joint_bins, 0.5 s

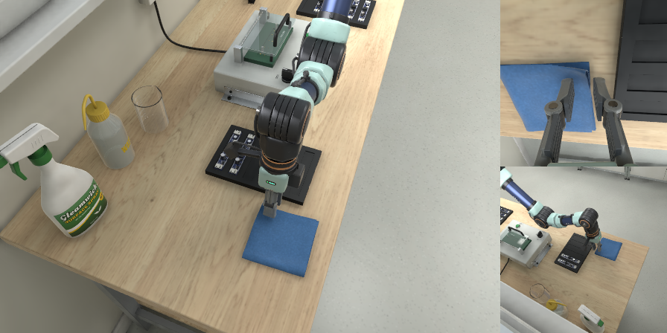R joints 26 34 83 0 -110 91, 489 -238 30, 10 -5 -99, -89 45 -12, 23. Torso joints 288. Base. Camera 875 -313 703, -59 4 -81, 9 100 -1

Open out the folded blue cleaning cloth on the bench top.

128 126 125 128 133 128 42 128 128 128 128
